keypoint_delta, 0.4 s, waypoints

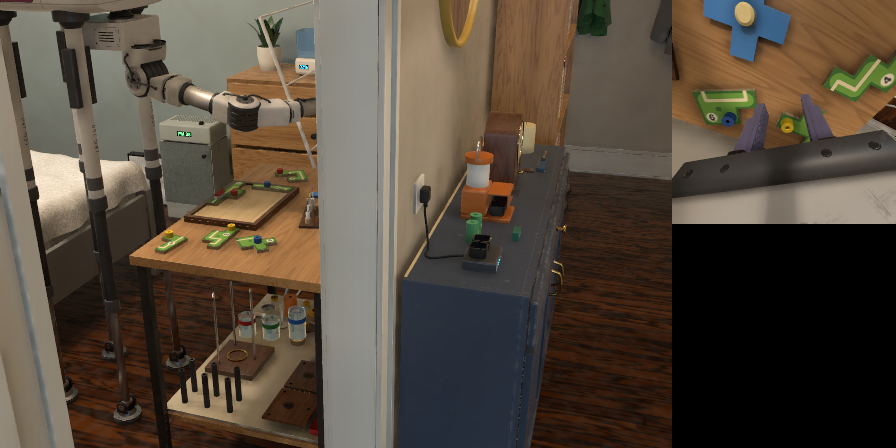R 44 760 2312, 0 100 0, -35 -1 94, 42. Base. Camera 820, -1 38 92, 100 1 0

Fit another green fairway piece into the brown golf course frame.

R557508514479500495523500503
